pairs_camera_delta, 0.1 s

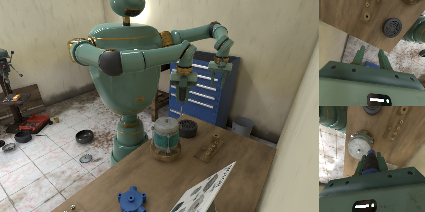R 102 -31 840, -1 88 47, 99 6 -11, 29. L 308 -111 996, -1 88 47, -91 -20 36, 40. Base. Camera 676, 1 -88 -47

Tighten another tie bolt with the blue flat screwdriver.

R: position x=+0 y=+4 z=+2 rotation rx=+0.4 ry=-0.1 rz=+0.2 grip=-10 | L: position x=+0 y=+0 z=+0 | base forward=+0 left=+0 turn_left=+0.0
